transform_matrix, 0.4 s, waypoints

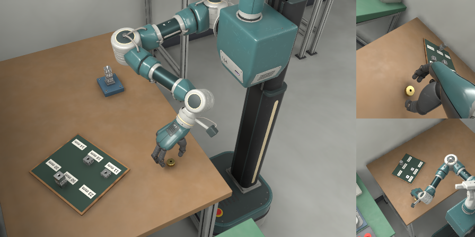R 402 151 40, 0 0 -100, 100 4 0, 53, tips 15 13 124, 24 81 126, 6 81 126, -10 40 66, -22 39 59. Base. Camera 720 776 975, -33 -60 -73, -89 46 1
matrix: -0.039 0.999 0.001 0.402 0.999 0.039 -0.003 0.151 -0.003 0.001 -1.000 0.040; gripper: 0.053; thumb: 0.015 0.013 0.124; index: 0.024 0.081 0.126; middle: 0.006 0.081 0.126; ring: -0.010 0.040 0.066; little: -0.022 0.039 0.059
base: 0.000 0.000 0.000

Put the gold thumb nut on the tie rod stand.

matrix: -0.050 0.999 0.010 0.404 0.999 0.050 0.001 0.150 0.000 0.010 -1.000 0.034; gripper: 0.040; thumb: 0.015 0.021 0.124; index: 0.024 0.072 0.126; middle: 0.006 0.072 0.126; little: -0.021 0.040 0.060
